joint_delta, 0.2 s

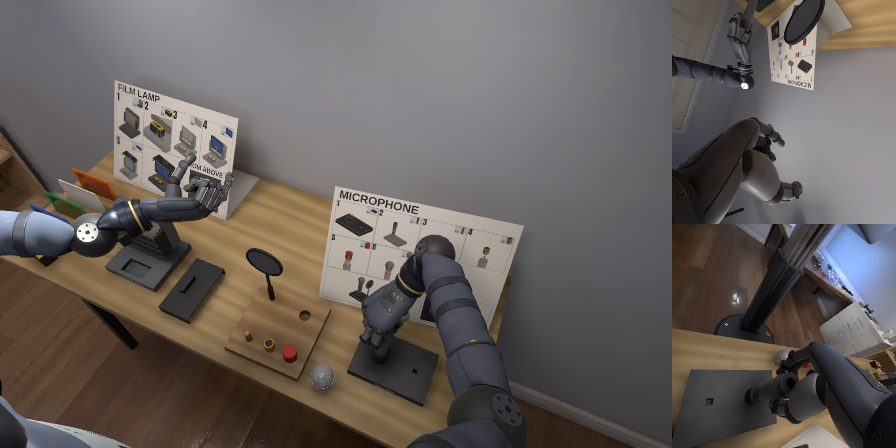R joints 61 28 -73 59 99 -98 -120, 514 -189 943, 1 0 -100, -85 52 -1, 31, tips 15 21 125, 24 67 125, 6 68 126, -10 40 66, -21 39 60. L joints 63 72 -87 127 -51 -27 4, 558 200 1221, 95 0 31, -12 92 36, 39, tips 16 -10 124, 15 -84 125, 6 -43 74, -10 -40 66, -22 -40 59. Torso joints 842. Camera 136 -241 1776, 57 25 -78, 41 -91 1

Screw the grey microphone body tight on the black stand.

R500512495507516523529499t500500500i500496500m500501500r500499500l500500500 L500499500500500500500499t500500500i500500500m500500500r500500500l500500500
